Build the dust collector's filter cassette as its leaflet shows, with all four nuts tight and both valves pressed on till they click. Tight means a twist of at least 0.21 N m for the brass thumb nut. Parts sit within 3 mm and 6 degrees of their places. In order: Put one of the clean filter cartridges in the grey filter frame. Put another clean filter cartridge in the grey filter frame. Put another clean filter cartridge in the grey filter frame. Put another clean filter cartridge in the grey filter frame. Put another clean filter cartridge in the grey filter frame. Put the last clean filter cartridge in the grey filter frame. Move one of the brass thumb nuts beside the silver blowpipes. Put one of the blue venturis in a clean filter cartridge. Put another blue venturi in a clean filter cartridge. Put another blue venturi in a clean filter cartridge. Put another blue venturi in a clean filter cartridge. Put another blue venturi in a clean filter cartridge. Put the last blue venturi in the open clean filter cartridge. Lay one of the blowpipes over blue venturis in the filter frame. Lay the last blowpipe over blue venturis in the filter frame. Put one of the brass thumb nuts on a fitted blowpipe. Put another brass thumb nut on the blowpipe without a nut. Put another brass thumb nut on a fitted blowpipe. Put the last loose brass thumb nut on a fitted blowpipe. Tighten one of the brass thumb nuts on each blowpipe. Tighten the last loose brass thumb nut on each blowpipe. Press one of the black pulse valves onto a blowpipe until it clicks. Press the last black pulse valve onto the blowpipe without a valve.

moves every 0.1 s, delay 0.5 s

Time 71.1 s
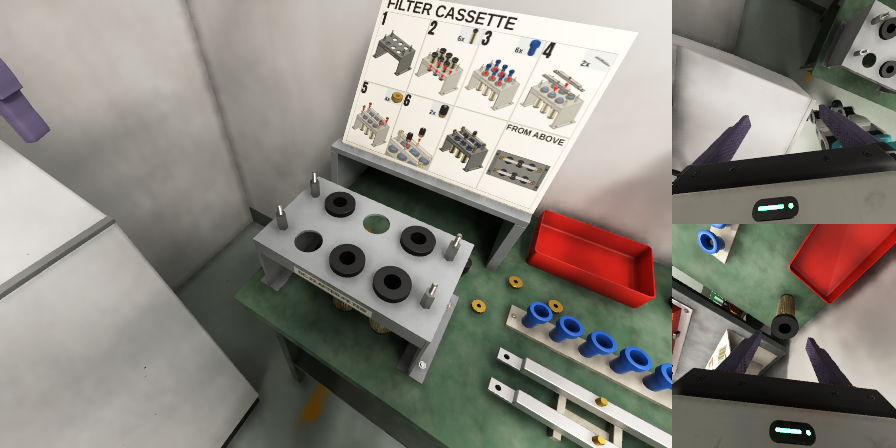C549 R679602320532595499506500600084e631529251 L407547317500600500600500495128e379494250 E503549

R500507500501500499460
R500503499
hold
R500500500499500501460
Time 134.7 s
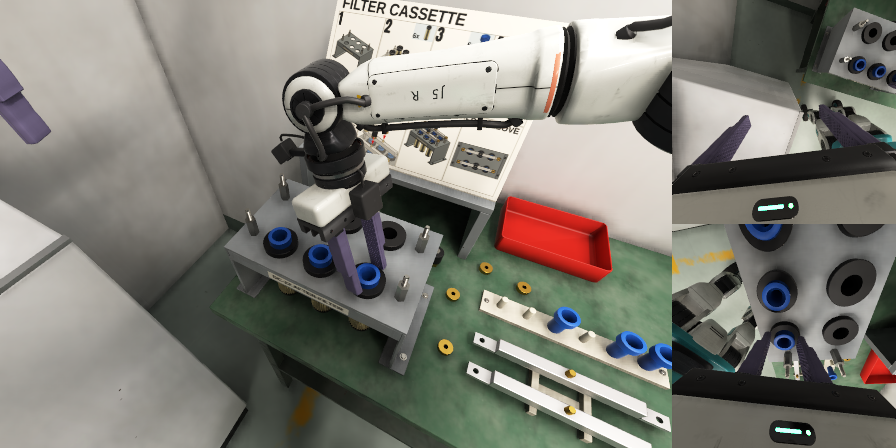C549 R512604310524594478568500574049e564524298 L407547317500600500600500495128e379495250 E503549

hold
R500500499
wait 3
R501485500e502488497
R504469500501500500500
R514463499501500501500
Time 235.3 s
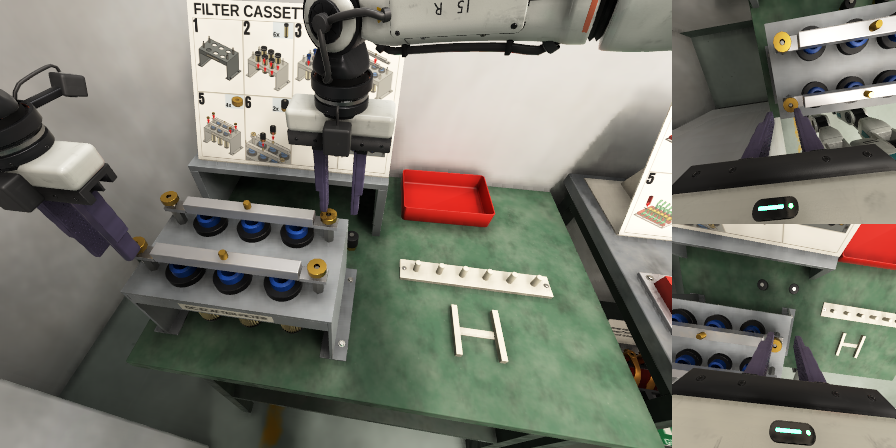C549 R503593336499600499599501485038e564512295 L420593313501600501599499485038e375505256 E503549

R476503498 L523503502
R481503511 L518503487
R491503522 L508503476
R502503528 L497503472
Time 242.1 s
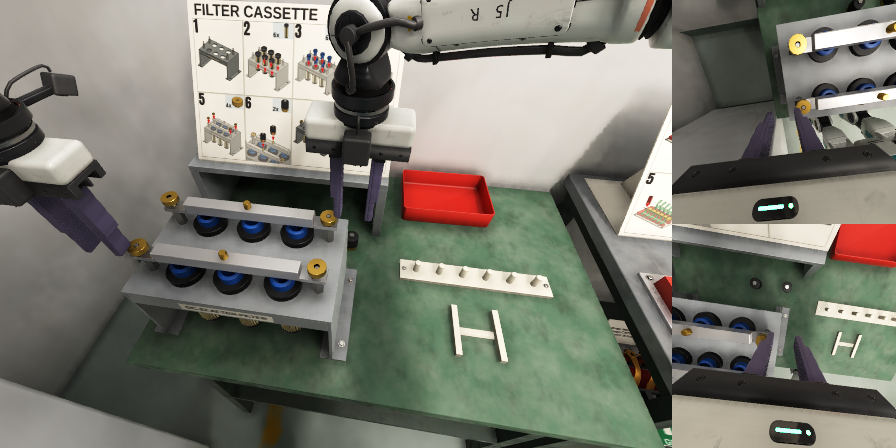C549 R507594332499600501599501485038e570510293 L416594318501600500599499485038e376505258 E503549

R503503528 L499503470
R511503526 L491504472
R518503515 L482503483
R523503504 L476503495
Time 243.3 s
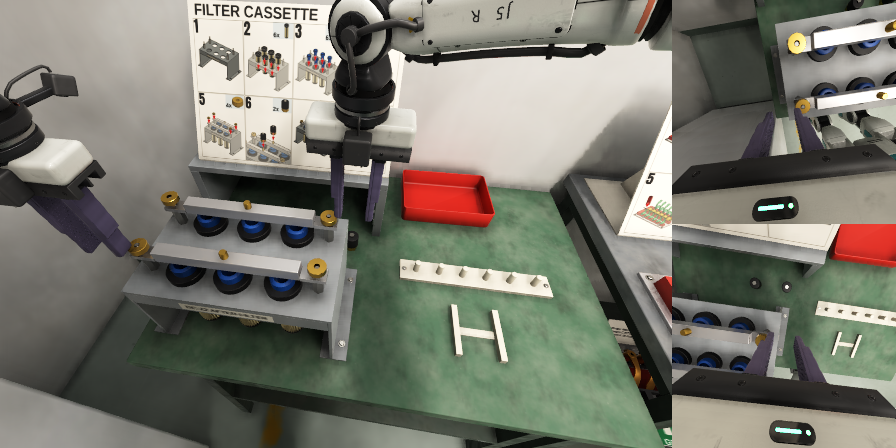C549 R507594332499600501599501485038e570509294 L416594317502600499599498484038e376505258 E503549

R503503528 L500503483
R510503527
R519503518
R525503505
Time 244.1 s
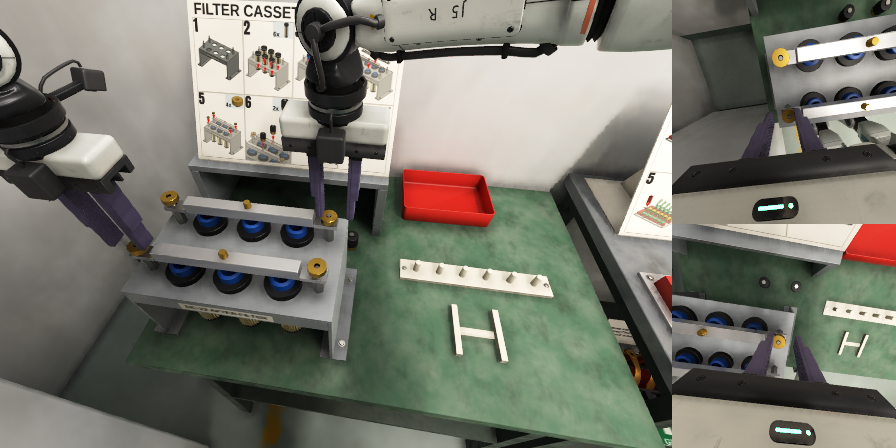C549 R500594335500600500599500485037e562512295 L423594319501600501599499485038e380501262 E503549

R481503483
R475503495
R481503509
R491503518499499501503
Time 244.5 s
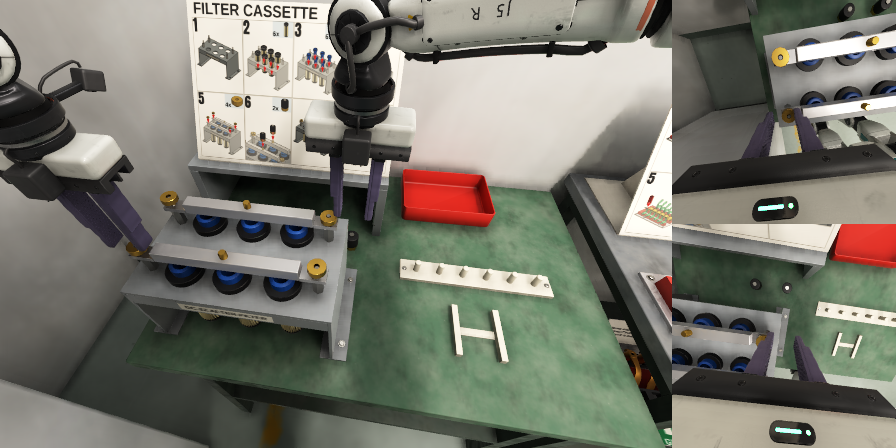C549 R507594332499600502599501484038e570509293 L423594318501600500599499485037e380501261 E503549

R500503517
hold
hold
hold
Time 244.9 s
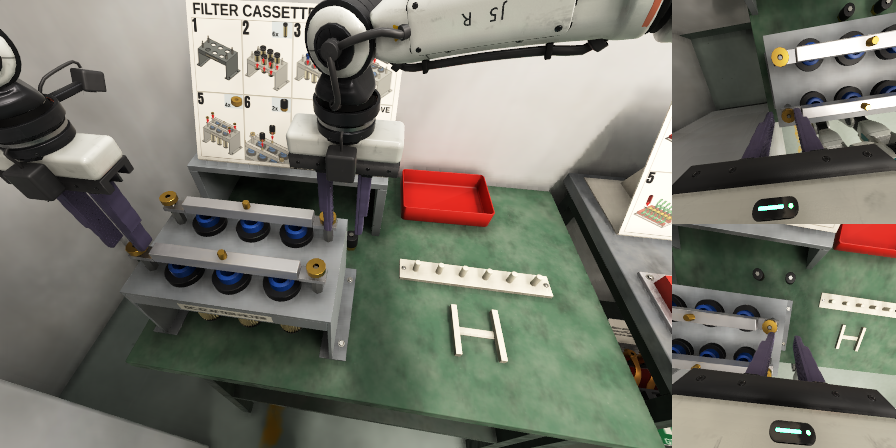C549 R502594326501600502599500484035e566508293 L423594318501600501599499485037e380501262 E503549

R500503502
R500503502
hold
hold
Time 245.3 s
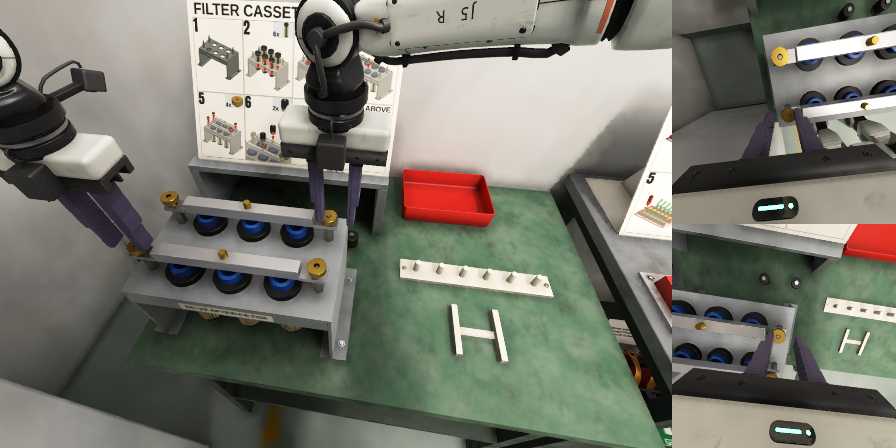C549 R500594331499600500599501485037e564511295 L423594318501600501599499485038e380501262 E503549

R495500503500492499500 L503501498499508501500
R491498504500483499500 L507499497499516501500
R492498503500470500500 L506498497500520500500
R497498500501460500500e500503501 L502498499501521500500
R500499500501455500500 L501499500500522500500
R500500500500454500500 L500500500500522500500
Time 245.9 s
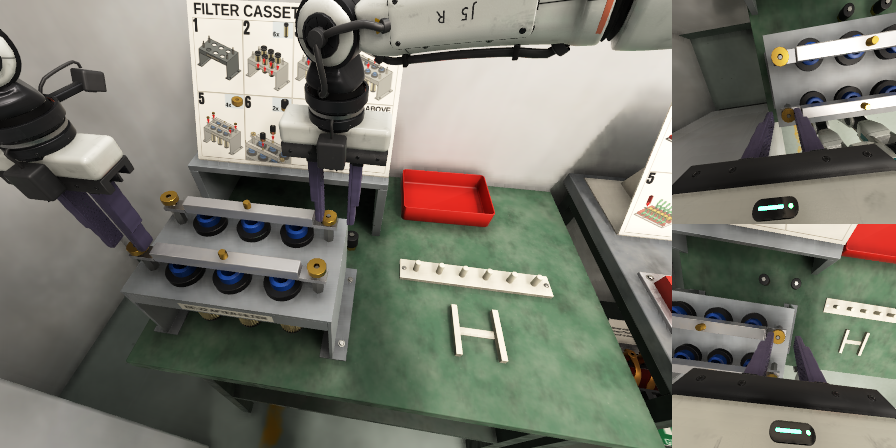C549 R500594331499600500599501487038e564511295 L424594318501600500599499484038e380501262 E503549

R500501501500454500500 L500500500500522500500
R500500500500454500500 L500500500500522500500
R500500499500454500500 L499500500500521500500
R500500500500454500500 L499500500500521500500
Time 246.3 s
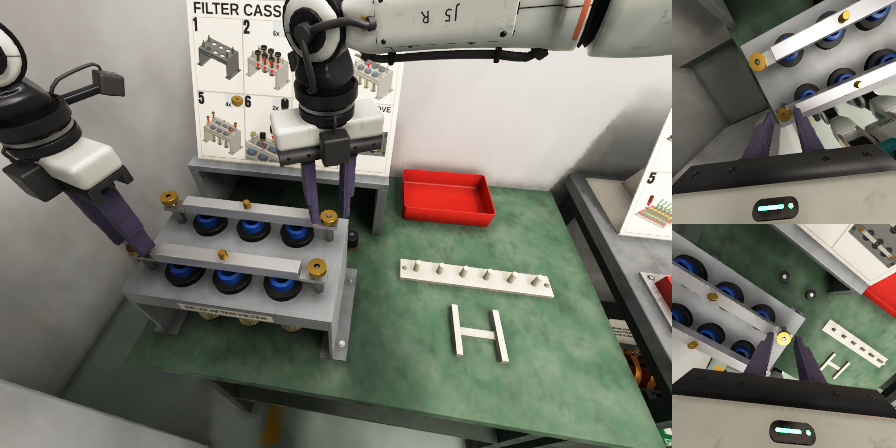C549 R497593332500600501594500535038e562513295 L426593317500600500589500455038e380501262 E503549

R500500500500454500500 L500500500500522500500
R500501500499456500500e500504501 L500501500500522500500
R500505500499466500500 L500505500500520500500
R500508500500478500500 L500508500500517500500
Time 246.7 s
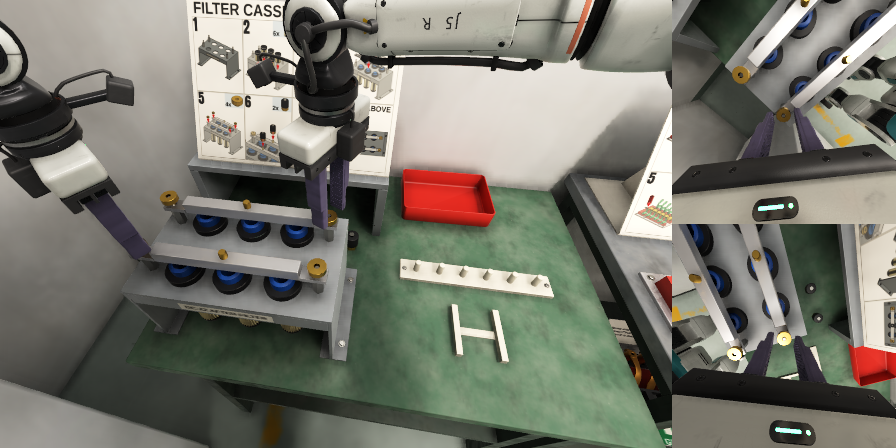C549 R497593332500600500549500587038e563516296 L426593317501600500569499428038e379503262 E503549

R500506500500489500500 L500506500500511500500
R500502500500496500500
hold
R499500500500500500462 L500500500500499500462
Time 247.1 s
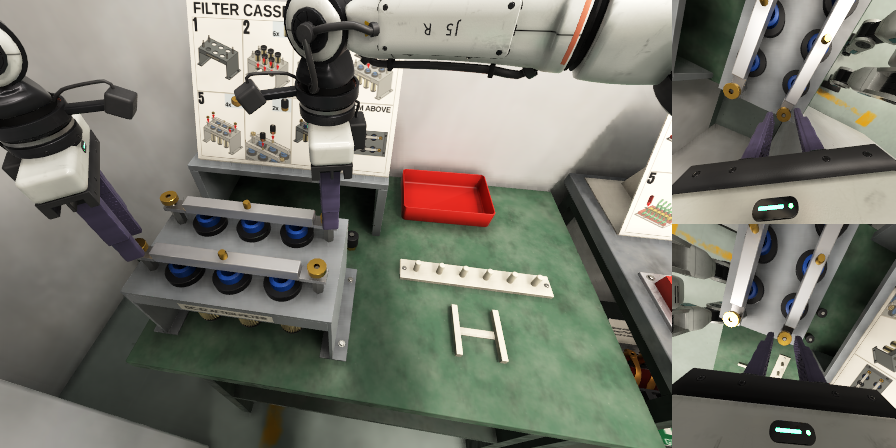C549 R497593332500600499485500599038e564519297 L425593317500600500542499409038e378505262 E503549

hold
hold
hold
hold
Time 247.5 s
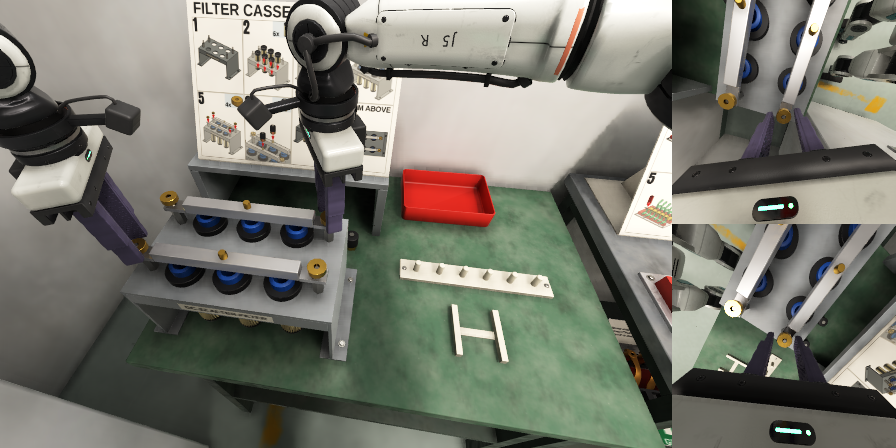C549 R497595332500600499470501595038e564520297 L425595317500600499529499404038e378506263 E503549

hold
R501500499500503500500 L501500500500502500500
R501500499500513500500 L501500500500513500500
R501500499500524500500 L500500500500525500500
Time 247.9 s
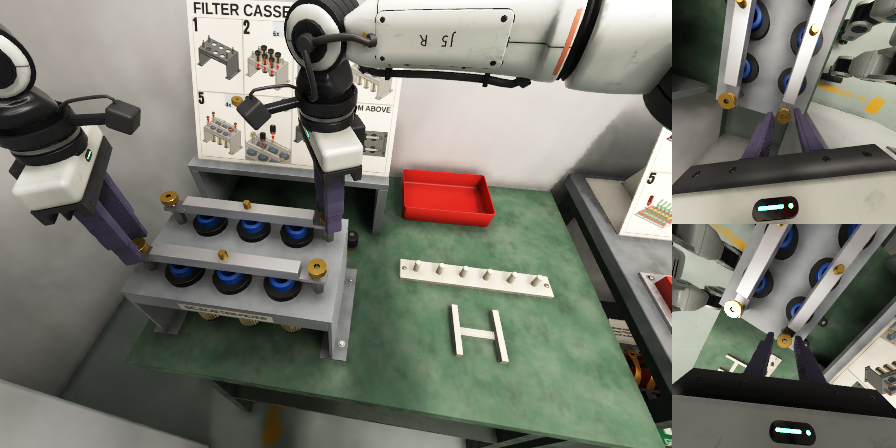C549 R497595332500600499470500595028e563520297 L426595317500600499530499405030e378506263 E503549

R501500499500530500500 L500500499500530500500
R500500499499531500500 L500500499500530500500
R500500499499531500500 L500501499500530500500
R500500500500531500500 L500501499500530500500
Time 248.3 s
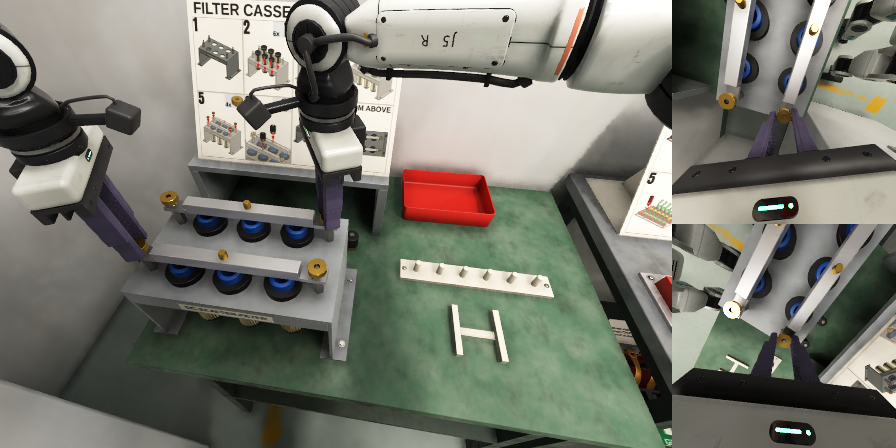C549 R497595332499600500473500596026e564520297 L426595317500600499527499404027e378506263 E503549

R500500500500530500500 L500500500500529500500
R500500500500528500500 L500500500500528500500
R500500500500517500500 L500500499500519500500
R500500500500507500500
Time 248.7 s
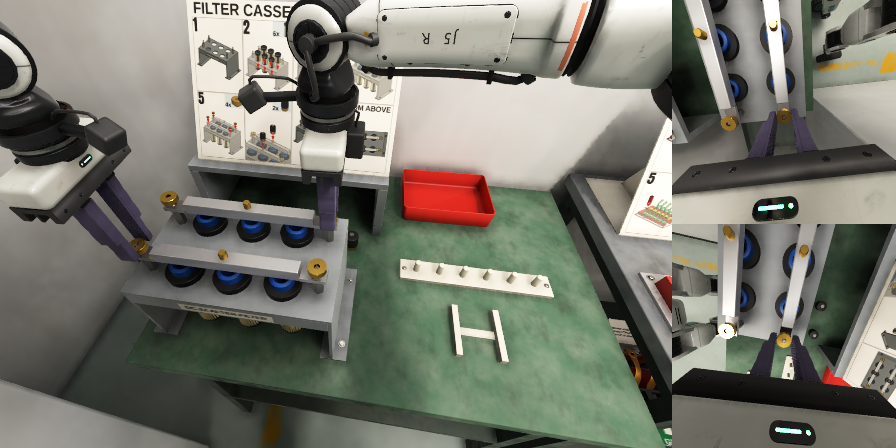C549 R497595332499600500516500599028e564519297 L426595317500600500483500401026e378507263 E503549

R500500500
hold
R500500500500502500500
R500500500500509500500
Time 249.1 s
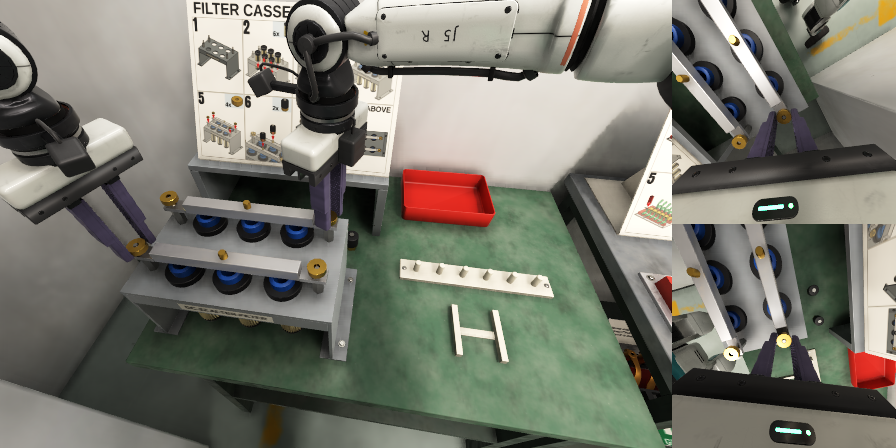C549 R497595332499600500554500584026e563518297 L426595317500600500446500416027e377508263 E503549

R500500500500515500500
R500500500500511500500
hold
hold
hold
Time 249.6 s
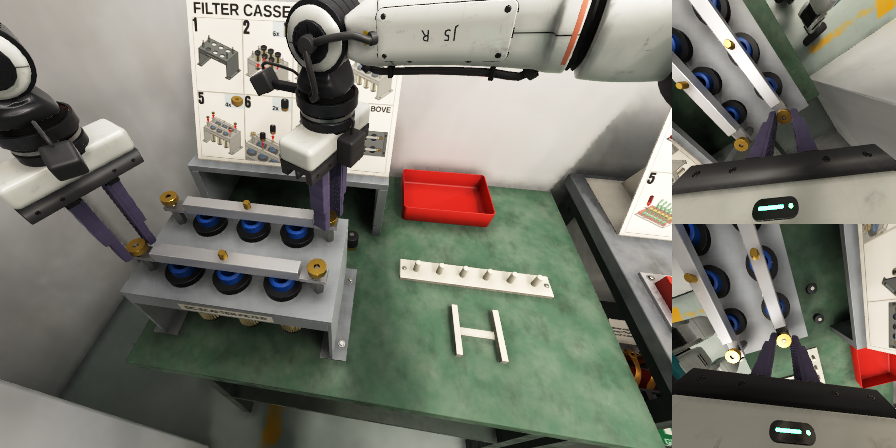C549 R497595332499600500557500582026e563517296 L426595317500600500443500418027e377509263 E503549

hold
hold
hold
hold
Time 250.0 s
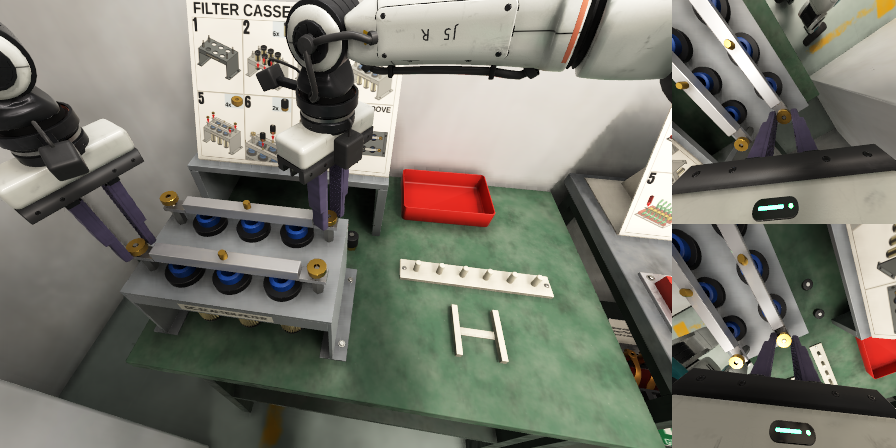C549 R497595332499600500567501574027e563517296 L426595317500600500443500418027e377509263 E503549

hold
hold
hold
hold
hold
R500500500500501500515 L500500500499500500515
R500500500500501500511 L500500500499500500511
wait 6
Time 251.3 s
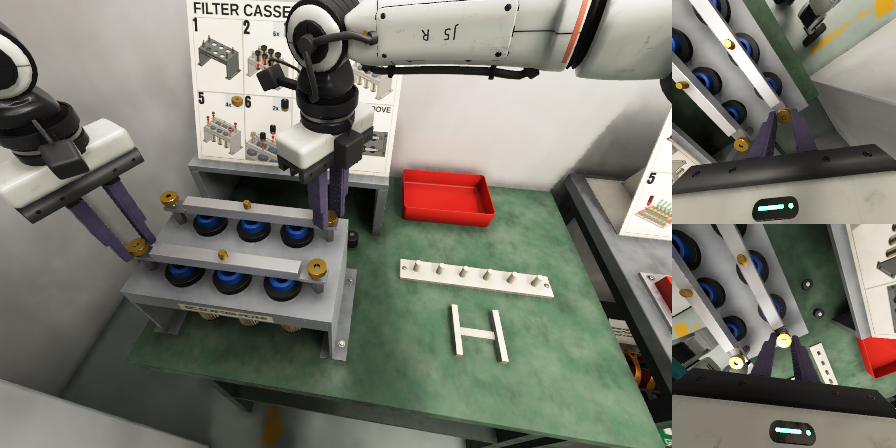C549 R497595332499600500568501574027e563517296 L426595317500600500443500418027e377509264 E503549

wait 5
R500489500500501499500 L500489500501502500500
R500478499501504499500 L500479501501505500500
R500477496501509500500e500483495 L500479502501509500500
R500484493500513500500 L501485505500513500500e500500501
R499487490500516500500 L502488509500516500500
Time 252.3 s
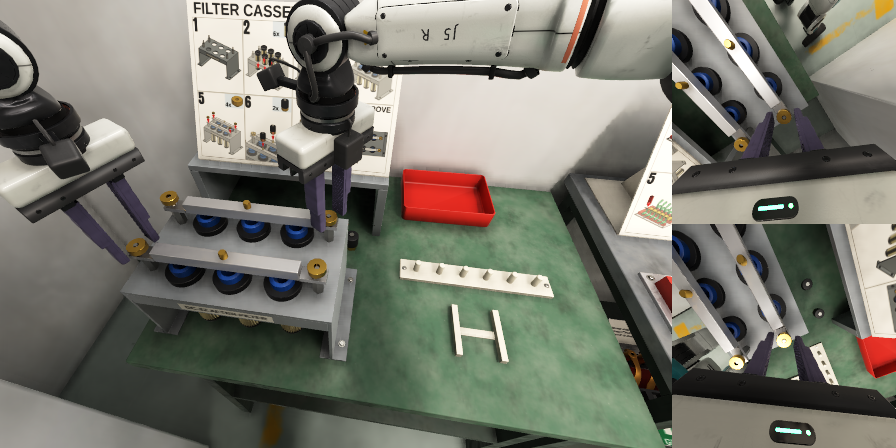C549 R497595332499600500568501573038e563517296 L426595317500600499443499418038e377509264 E503549

R497488486499517500500 L501489512499517500500
R497490483499517500500 L502490514500517500500
R497492482500517500500 L503492515500518500500
R497493481500518500500 L502493516500518500500
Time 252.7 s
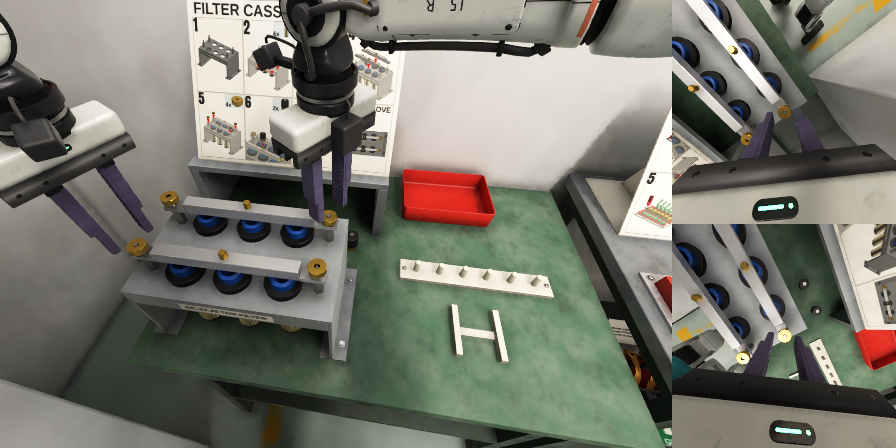C549 R497588331500600501573499569038e563513295 L426589318500600501437500422038e377507262 E503549

R497494481499518500500 L502494517500518500500
R497495481499518500500 L503495517500518500500
R497497480500517500500 L503496517501518500500
R497499481500517500500 L502497517501518500500
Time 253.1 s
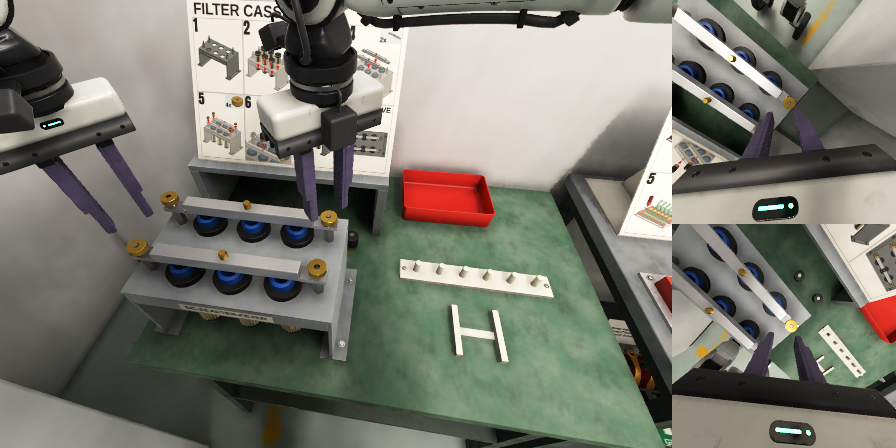C549 R496583325500600500588500548038e564507293 L426584322500600500420500440038e379506265 E503549

R498501482499516500500 L502498517500518500500
R498503485499514500500 L503500517500517500500
R498506489500512500500 L503502515501515500500
R499508493500511500500 L502504512501513499500
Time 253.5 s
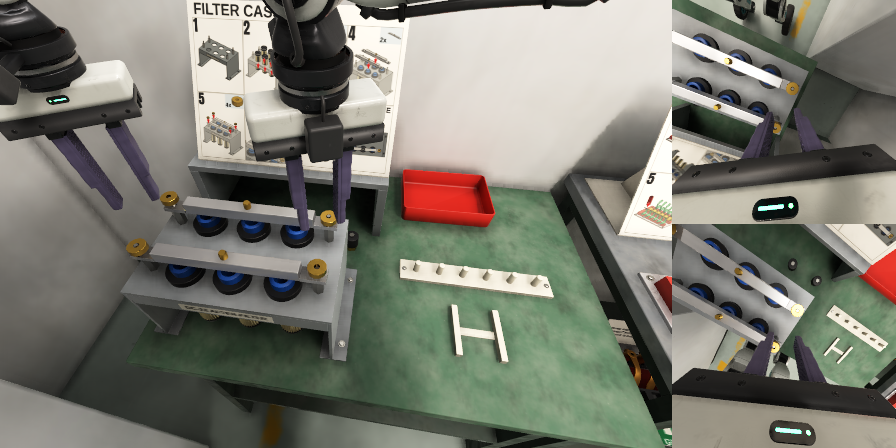C549 R495581317500600500597500523038e564503291 L428581330500600500406500465038e383505270 E503549

R499510496500509500500 L501506509500512500500
R500512498499505500500 L500508506500511500500
R500512499 L500509504501510500500
R500507499 L500511502
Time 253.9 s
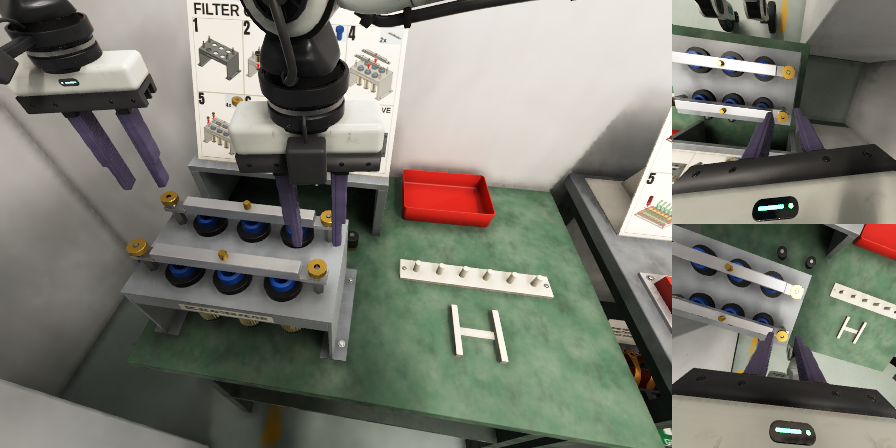C549 R494581309500600500600500499038e565499289 L429580337500600500400500491038e387505275 E503549

R500503499500500500500 L500512500500502500500
L500508500
hold
hold
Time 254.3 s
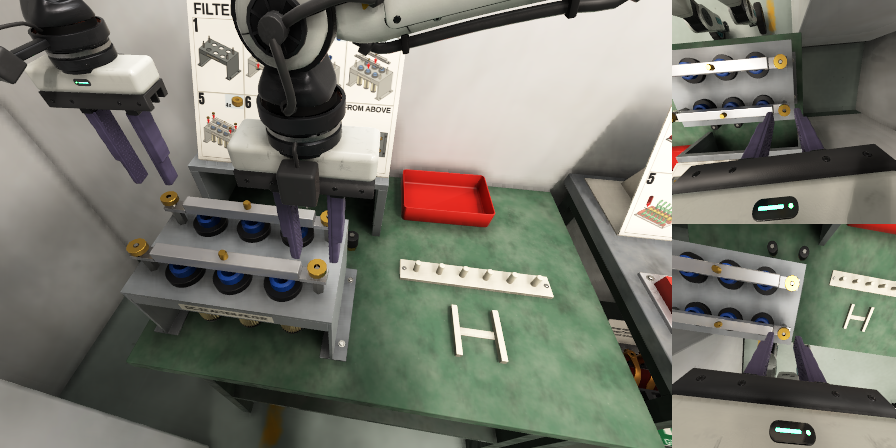C549 R493585307500600500599500486038e564499289 L429583341500600500400500510038e389507278 E503549

hold
R505508500 L495509501
R509516499501500500500 L490516502
R507515499 L492516501
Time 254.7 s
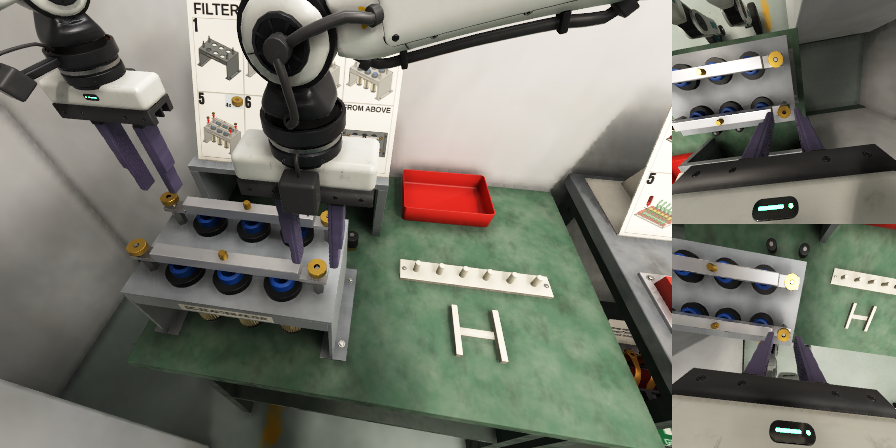C549 R494587307500600500599500486038e564500289 L429587342500600500401500516038e389508279 E503549

R502509500 L497509501
R500504500 L500504500
hold
hold
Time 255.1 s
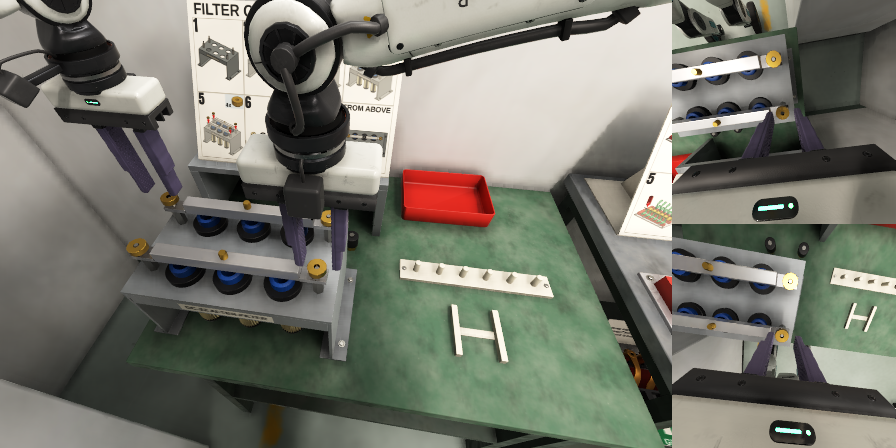C549 R495590307500600500599500486038e564500290 L428590342500600500401500515038e389509279 E503549

R503503511 L498503489
R506503520 L494503480
R516503516e510501499 L485503485
R524503503 L478503497
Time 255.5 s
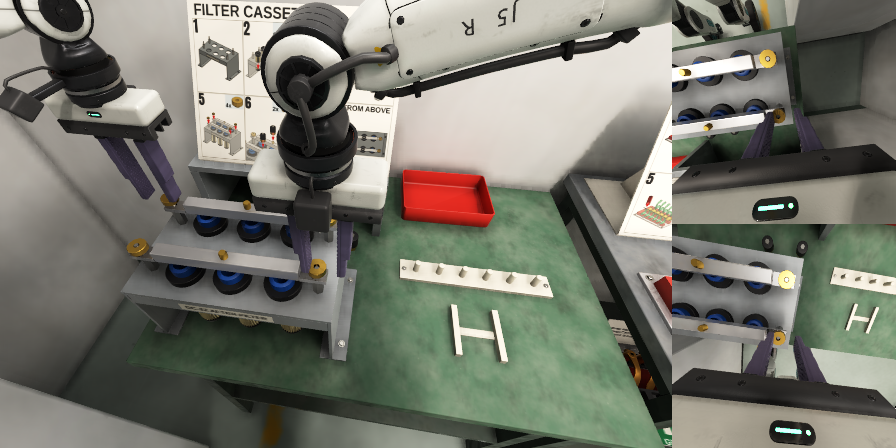C549 R496593307500600501599500486038e565502290 L426593343500600500401500515038e388511280 E503549

R521503489 L482503511
R510503479 L491503522
R499502475 L501503527
R492502475 L509503526
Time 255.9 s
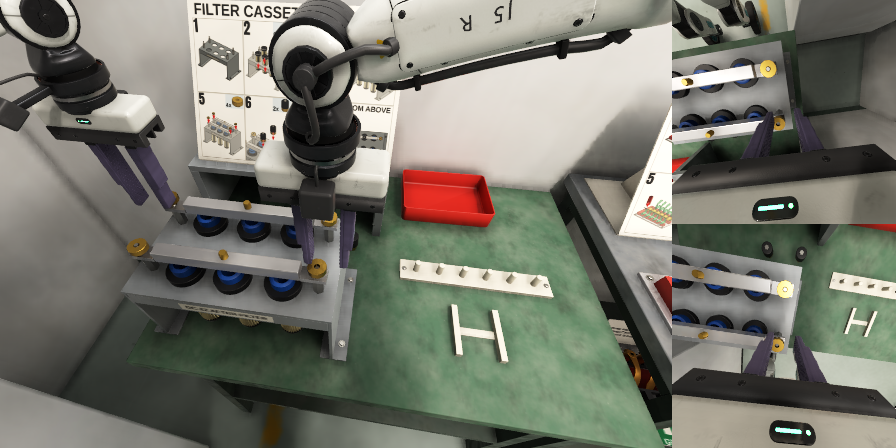C549 R497593311500600500599500486038e566503291 L425593338501600501401501515038e385511276 E503549

R483502485 L518503515
R477503498 L524503502
R482503512 L518503487
R492503523 L508503476
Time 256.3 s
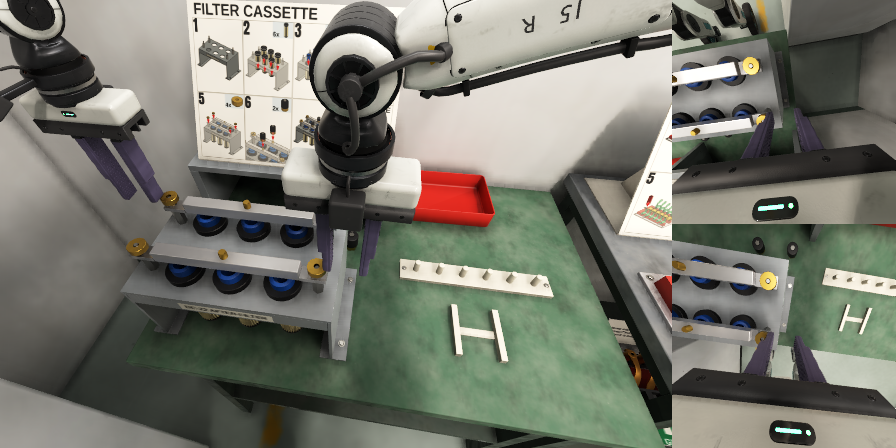C549 R503592306499600501599501485038e573500289 L419593344501600500401501516038e384512277 E503549

R502503529 L497503473
R510503527 L491503475
R518503516 L482503484
R524503503 L477503497
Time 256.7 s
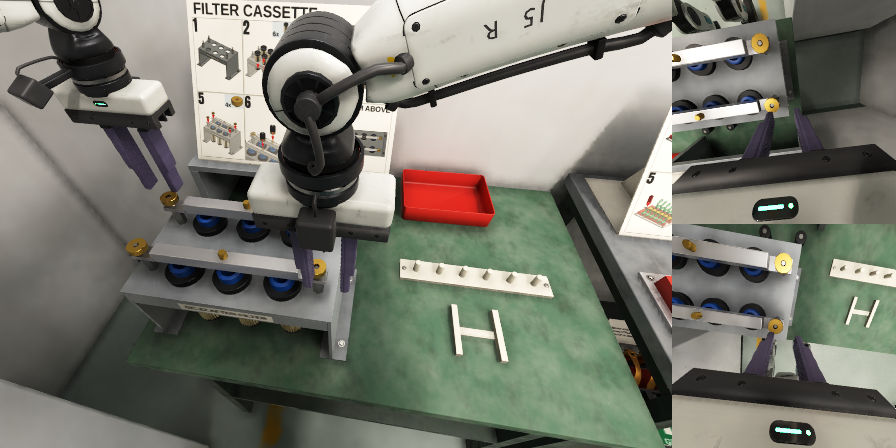C549 R496592302500600501599500486037e566499289 L427593348500600500401500516037e391511283 E503549

R519503489 L481503512
R510502479 L491503523
R500503474 L502503528
R491503475 L509503525
